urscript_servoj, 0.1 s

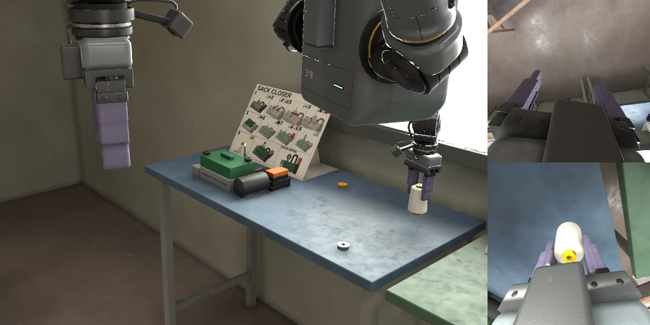R joints -56 46 -101 96 78 -24 -142, -354 -255 933, 0 0 -100, -12 99 0, 47. L joints 139 35 -140 78 -84 41 118, 541 374 1353, 0 0 -100, 0 -100 0, 94. Torso joints 576. Base. Camera 587 1011 1550, -29 -90 -33, -95 31 1
servoj([-0.9846, 0.8046, -1.7572, 1.6705, 1.3532, -0.4202, -2.4700]) # right
rq_move(127) # right
servoj([2.4307, 0.6039, -2.4356, 1.3590, -1.4628, 0.7148, 2.0577]) # left
rq_move(0) # left
set_torso([0.576])
set_base([0.000, 0.000, 0.0000])

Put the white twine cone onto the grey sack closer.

servoj([-0.9823, 0.8158, -1.7578, 1.6802, 1.3517, -0.4193, -2.4683]) # right
rq_move(154) # right
